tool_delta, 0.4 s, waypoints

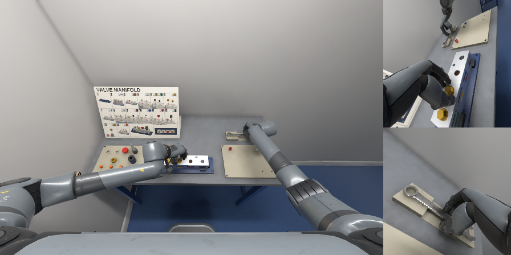R 351 737 524, 0 100 -1, 3 1 100, 24, tips 17 26 124, 25 67 125, 6 67 124, -13 40 66. L -63 677 324, 0 100 -1, -71 -1 -71, 31, tips 16 -22 124, 26 -70 125, 6 -71 124, -13 -40 67. Base. Head 0 52. Camera 751, 0 78 62, 100 0 0

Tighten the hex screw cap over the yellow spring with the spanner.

R499500501500500500499t500500500i500501500m500501500r500500500 L500498499501499400500t500500500i500500500m500501500r500500499 B500500500 E500500
